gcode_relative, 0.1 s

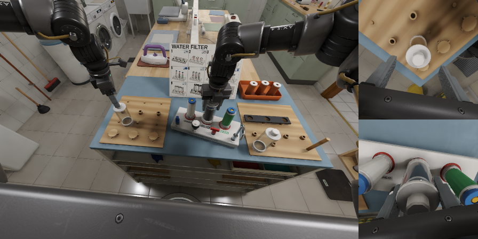R 533 -105 1022, 0 0 -100, 13 -99 0, 55. L 506 319 1071, 0 0 -100, -87 -50 0, 77. Camera 122 7 1467, 59 5 -80, 9 -100 0

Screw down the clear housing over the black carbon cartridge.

T1 G91 G1 X0.8 Y-0.4 Z-0.2 A0.0 B0.0 C-11.3 S45.9
